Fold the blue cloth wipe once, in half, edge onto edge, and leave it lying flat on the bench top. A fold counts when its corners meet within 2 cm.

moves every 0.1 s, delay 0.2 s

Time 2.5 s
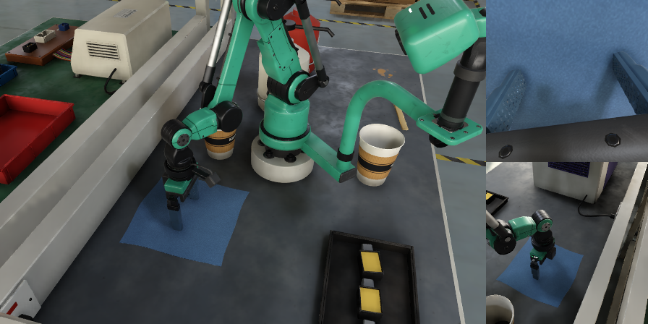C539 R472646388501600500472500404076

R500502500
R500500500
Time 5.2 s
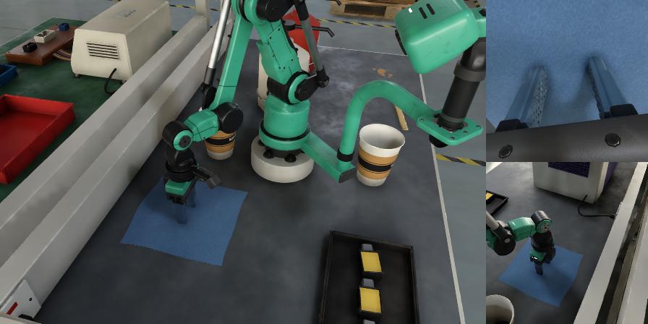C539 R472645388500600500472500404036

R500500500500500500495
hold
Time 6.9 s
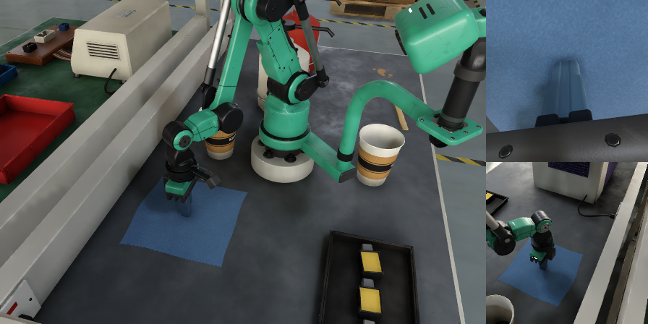C539 R472645388500600500472500404000

hold
hold
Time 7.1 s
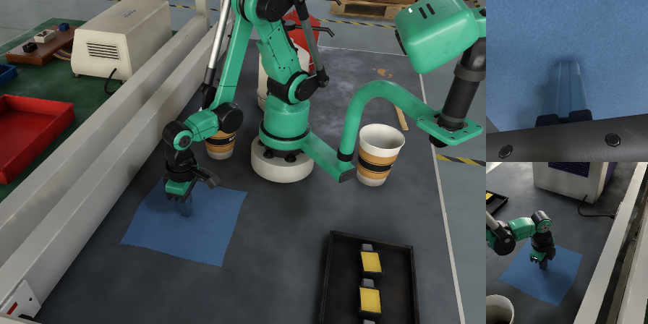C539 R472645388500600500472500404000

hold
hold
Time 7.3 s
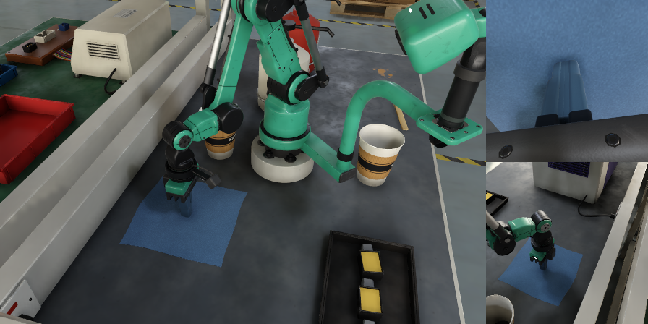C539 R472645388500600500472500404000

hold
R500498498
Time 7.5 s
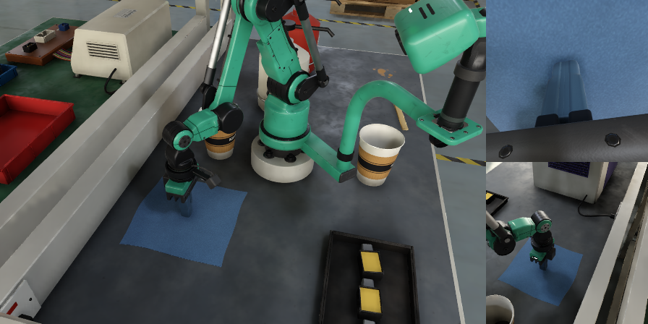C539 R472645388500600500472500404000

R499496497500500500540
R499496498500500500540
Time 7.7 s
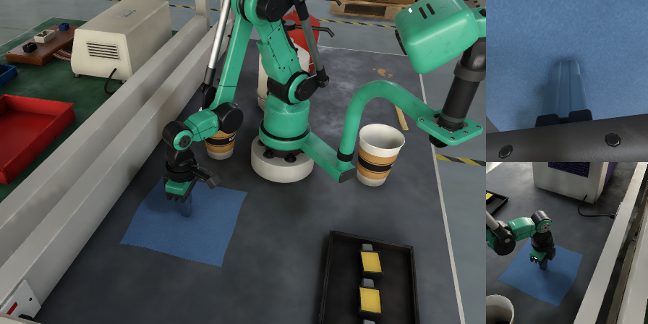C539 R472645388500600500472500404000

R500498499500500500540
R500500500500500500540
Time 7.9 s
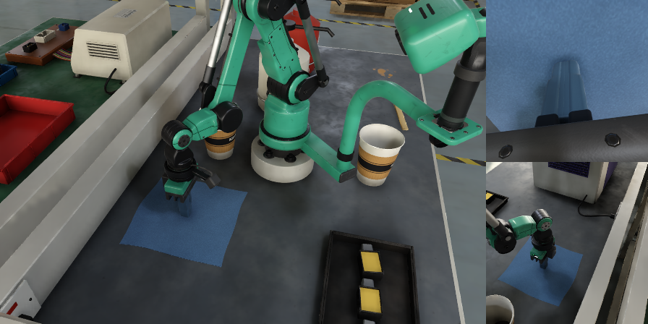C539 R472644387500600500472500404000

R500500500500500500540
R500500500500500500540
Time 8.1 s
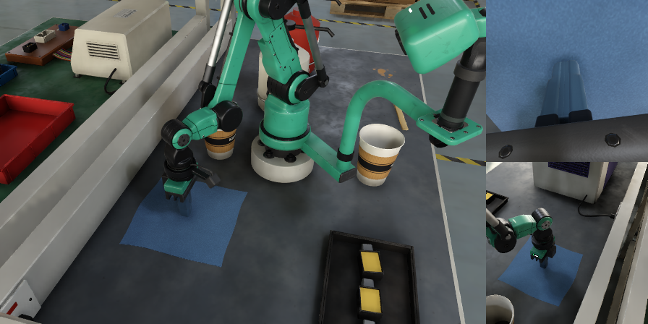C539 R472644387500600500472500404000

R500500500500500500540
R500500500500500500540
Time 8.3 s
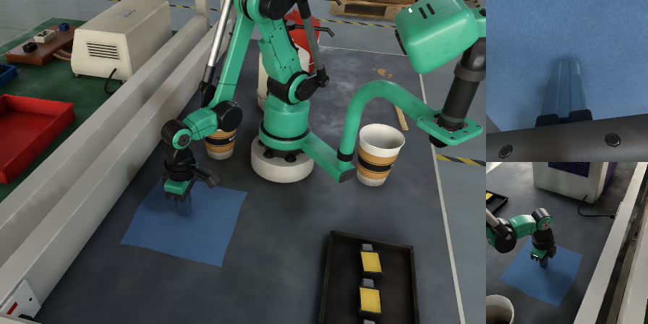C539 R472644387500600500472500404011

R500500500500500500540
R500500500500500500536
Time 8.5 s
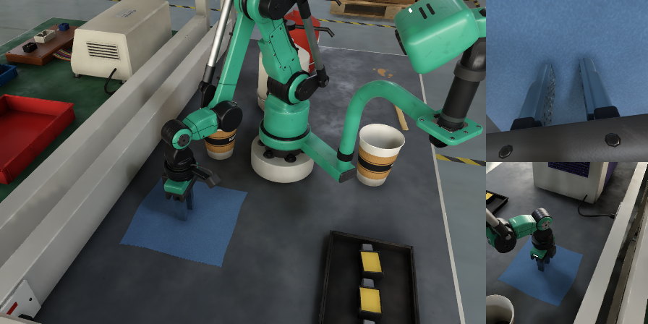C539 R472644387500600500472500404040

hold
hold
